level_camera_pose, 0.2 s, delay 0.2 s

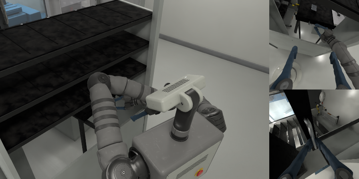R -114 1012 1081, -96 29 -1, 29 94 -19, 11. L 86 866 894, -44 75 49, 60 -16 78, 124. Camera 1925, 4 62 78, 100 -6 0
R472753520404529499529594481011 L522716474456575549560484578124

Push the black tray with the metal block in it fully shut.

R470753521404529500528594482045 L521717474
